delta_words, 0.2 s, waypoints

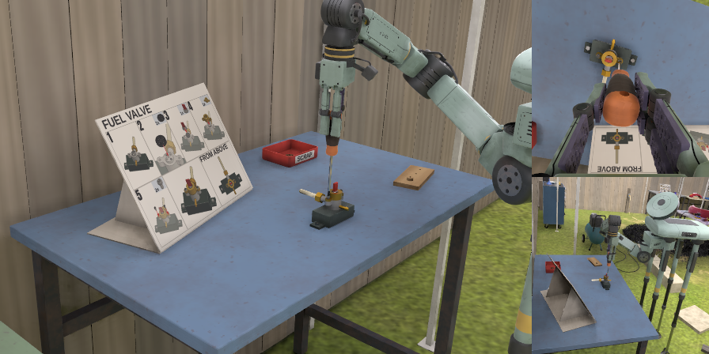R 164 394 1389, 0 100 0, -44 0 -90, 32. Base. Camera 631, 1 35 94, 100 -3 0

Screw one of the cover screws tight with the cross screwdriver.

R down 1 cw 18 close 32 B500500500
